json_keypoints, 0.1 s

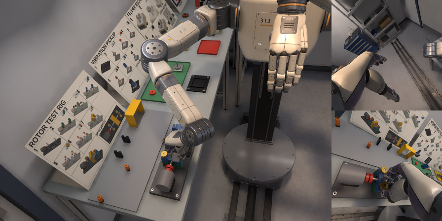R 564 -295 101, 0 0 -100, -36 -93 0, 20, tips 16 29 124, 25 66 126, 6 63 125, -10 43 56, -22 41 51. L 508 -7 486, 0 0 -100, -100 0 0, 96, tips 15 12 123, 21 -106 124, 4 -106 125, -13 -107 122, -28 -104 102. Base. Camera 1068 -37 948, -61 -32 -73, -30 94 -16
{"right": {"points": [563.6, -295.5, 221.0, 571.1, -276.3, 101.1, 556.5, -313.9, 100.9], "thumb": [15.5, 28.9, 124.0], "index": [24.5, 65.6, 125.5], "middle": [6.3, 62.7, 125.3], "ring": [-9.9, 43.0, 55.9], "little": [-22.0, 41.5, 50.8]}, "left": {"points": [507.8, -6.9, 606.1, 449.8, -6.9, 486.1, 565.8, -6.9, 486.0], "thumb": [15.0, 12.0, 123.1], "index": [21.1, -105.7, 124.2], "middle": [4.0, -106.2, 125.3], "ring": [-12.6, -106.9, 121.5], "little": [-28.2, -104.4, 102.2]}, "base": [0.0, 0.0, 0.000]}

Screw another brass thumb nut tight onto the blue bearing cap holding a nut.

{"right": {"points": [564.9, -296.0, 227.3, 565.0, -268.9, 107.4, 565.1, -322.3, 107.3], "thumb": [15.4, 22.4, 124.1], "index": [23.5, 71.7, 125.6], "middle": [6.3, 71.8, 124.8], "ring": [-9.9, 41.5, 59.8], "little": [-21.5, 40.0, 53.8]}, "left": {"points": [507.8, -6.9, 606.9, 449.7, -6.9, 486.9, 565.7, -6.9, 486.9]}, "base": [0.1, 0.0, 0.000]}
